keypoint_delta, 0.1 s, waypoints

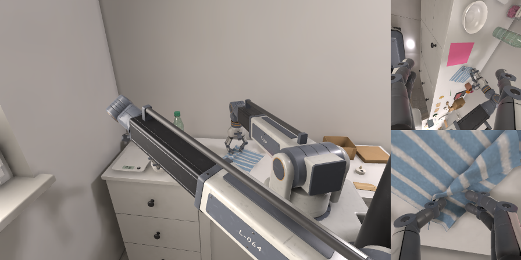R 185 661 1035, 1 100 1, -99 1 -11, 30, tips 0 -24 145, 12 22 146, -12 23 146. L -154 439 728, 29 83 47, -8 -47 88, 126, tips 0 75 145, 12 -74 147, -12 -74 147. Camera 1478, -2 46 89, 100 5 0

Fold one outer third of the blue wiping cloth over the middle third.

R504501501520500501481501497t500491501i500512502m500511501 L500500500
